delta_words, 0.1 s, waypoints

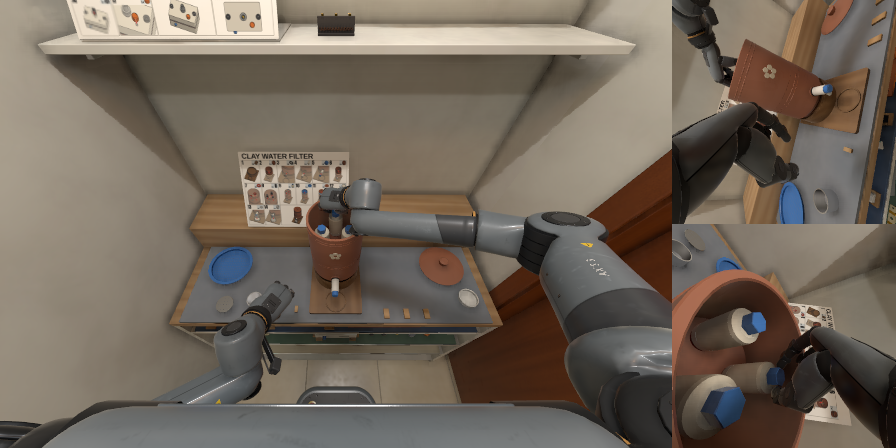R -4 543 517, 14 87 48, -94 -3 34, 16, tips 15 23 122, 25 65 124, 6 45 64, -14 43 56. L -165 624 238, -30 89 34, -58 12 -81, 20, tips 17 -21 124, 26 -72 125, 6 -44 74, -13 -40 66. Base. Head 0 50. Camera 876, 0 77 64, 100 0 0

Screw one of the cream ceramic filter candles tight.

R near 1 ccw 12 close 3t500505500i500500500m500500501r500500500 L down 1 away 1 tipaway 0 open 1t500501500i500499500m500500500r500499499 B500500500 E501500
